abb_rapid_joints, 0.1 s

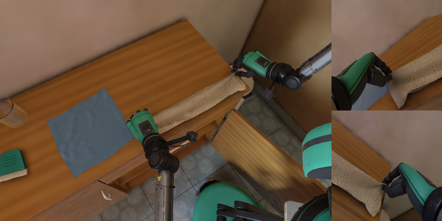R joints 21 131 -92 132 128 56 -8, 232 -572 864, 38 -24 -89, 73 -52 45, 0, tips 16 35 124, 21 49 125, 7 48 126, -13 46 121, -28 49 110. L joints 73 -5 -89 72 16 -36 57, 515 -292 861, 30 -33 -90, -60 67 -44, 0, tips 16 -34 124, 22 -49 125, 7 -49 127, -12 -47 122, -27 -49 110. Torso joints 232. Camera 372 -41 1518, 11 -42 -90, -97 -24 -1
T_ROB_R: MoveAbsJ [20.5,131.0,-92.1,132.4,127.8,55.5,-7.9], vmax, fine, tool0;
T_ROB_R: g_MoveTo 0.0;
T_ROB_R: Set_thumb [15.7,34.5,123.5];
T_ROB_R: Set_index [21.0,49.4,125.3];
T_ROB_R: Set_middle [7.1,47.8,125.6];
T_ROB_R: Set_ring [-12.9,46.4,121.5];
T_ROB_R: Set_little [-28.0,49.1,109.6];
T_ROB_L: MoveAbsJ [73.2,-5.1,-89.2,72.0,16.3,-35.9,57.4], vmax, fine, tool0;
T_ROB_L: g_MoveTo 0.0;
T_ROB_L: Set_thumb [15.7,-33.9,124.2];
T_ROB_L: Set_index [21.8,-48.6,125.2];
T_ROB_L: Set_middle [6.9,-48.9,126.8];
T_ROB_L: Set_ring [-12.3,-47.3,121.6];
T_ROB_L: Set_little [-27.3,-49.1,109.5];
Set_torso [232.2];

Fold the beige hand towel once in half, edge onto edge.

T_ROB_R: MoveAbsJ [20.6,130.6,-92.0,132.1,128.3,55.7,-8.2], vmax, fine, tool0;
T_ROB_R: g_MoveTo 0.5;
T_ROB_R: Set_thumb [18.6,64.6,110.1];
T_ROB_R: Set_index [18.9,29.8,116.1];
T_ROB_R: Set_middle [4.9,38.8,120.4];
T_ROB_R: Set_little [-27.9,49.4,109.6];
T_ROB_L: MoveAbsJ [73.0,-5.5,-89.2,71.3,16.0,-35.5,57.5], vmax, fine, tool0;
T_ROB_L: g_MoveTo 0.1;
T_ROB_L: Set_thumb [18.7,-67.0,109.2];
T_ROB_L: Set_index [18.9,-30.6,116.4];
T_ROB_L: Set_middle [4.9,-37.9,120.6];
T_ROB_L: Set_ring [-12.3,-47.2,121.6];
T_ROB_L: Set_little [-27.2,-49.1,109.5];
